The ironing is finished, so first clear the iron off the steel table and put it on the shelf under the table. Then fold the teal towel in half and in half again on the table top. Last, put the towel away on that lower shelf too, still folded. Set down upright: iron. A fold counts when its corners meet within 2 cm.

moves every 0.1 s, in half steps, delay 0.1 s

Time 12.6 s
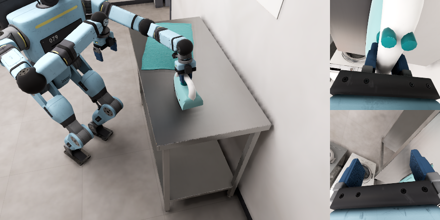C547 R426682510500600500554500584094e372653428 L523709488505599484595500530029e473684582

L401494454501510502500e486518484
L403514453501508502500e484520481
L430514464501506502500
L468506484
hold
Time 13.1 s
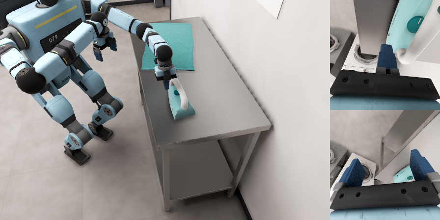C547 R426682510500600500554500584094e372653428 L500709477504599484597500523000e470689578

hold
hold
L514498507504498500540
L530492517508498503540
L540490523511498504540
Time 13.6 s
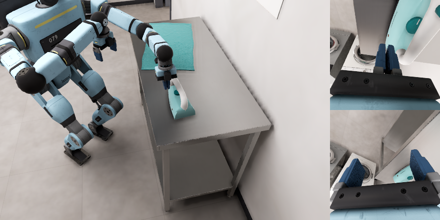C547 R426681510500600500554500584094e372653428 L502709478503599486597500523015e470688577

L542490524512496503540
L544490523512494503540
L544494523512496501526
L537512522510498502500
L530532517507498501496
